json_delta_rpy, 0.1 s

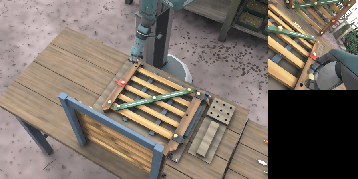R 143 -411 111, 1 -1 -100, 15 -99 1, 10, tips 15 35 123, 24 60 125, 6 59 124. Base. Camera 846 -1114 1397, -38 37 -85, 70 72 0

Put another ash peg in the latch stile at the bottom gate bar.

{"arm": {"grip": 0.00}}
